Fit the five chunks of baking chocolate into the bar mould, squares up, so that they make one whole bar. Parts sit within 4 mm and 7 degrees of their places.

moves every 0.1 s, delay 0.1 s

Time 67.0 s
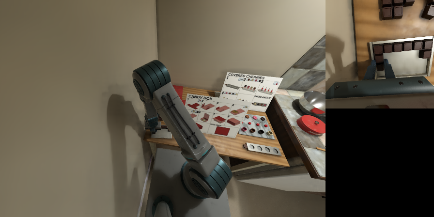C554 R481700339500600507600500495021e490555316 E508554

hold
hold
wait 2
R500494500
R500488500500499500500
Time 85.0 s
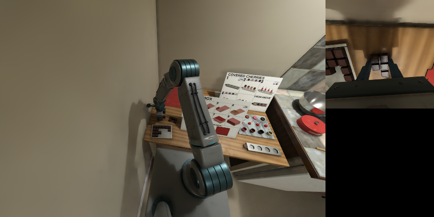C554 R493702371500600500506500600044e519565339 E508554

R500487499500498500500
R500480499500496500500
R500478500500495500500
R500481499500491500500
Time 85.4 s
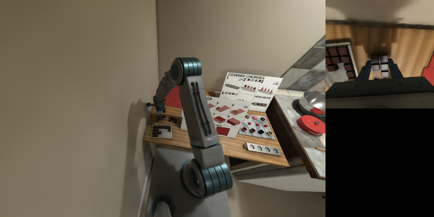C554 R493697370500600500504500600044e521562337 E508554

R502487497500487500500
R503490493500483500500
R505491488500482500500
R507492484500481500500
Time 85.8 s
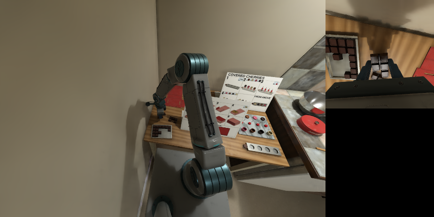C554 R494691368501600500483500598044e525556334 E508554

R508493481500481500500
R509495479500481500500
R508495477500482500500
R508496477499482500500
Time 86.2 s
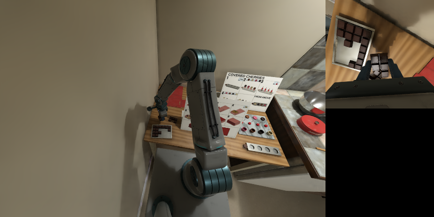C554 R497688362500600501460500591044e528552332 E508554

R509497478499481500500
R509499480500481500500
R507499481500481500500
R507500480500481500500
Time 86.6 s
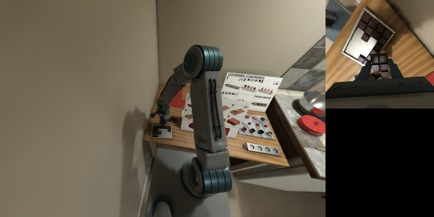C554 R501687351500600500434500575044e530548328 E508554

R507501480500482500500
R508501479500482500500
R508501479500481500500
R508503479500481500500
